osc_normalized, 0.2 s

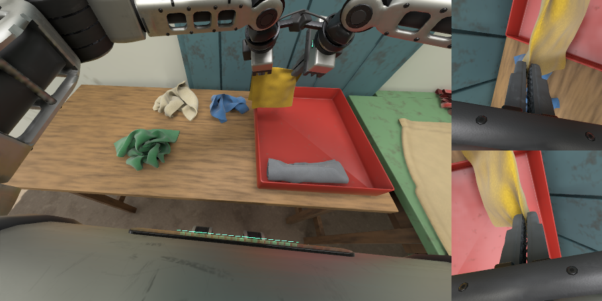R 567 -166 1015, 52 14 -84, 85 -1 52, 4. L 564 -62 1015, 52 -18 -84, -85 -8 -52, 4. Base. Head 5 58. Camera 109 6 1269, 53 5 -85, 9 -100 0

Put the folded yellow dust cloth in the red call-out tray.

[0.109, -0.078, -0.019, -0.001, -0.064, -0.005, 1.00, 0.105, -0.079, -0.020, 0.012, -0.079, 0.008, 1.00, 0.000, 0.000, 0.000, 0.000, 0.000]
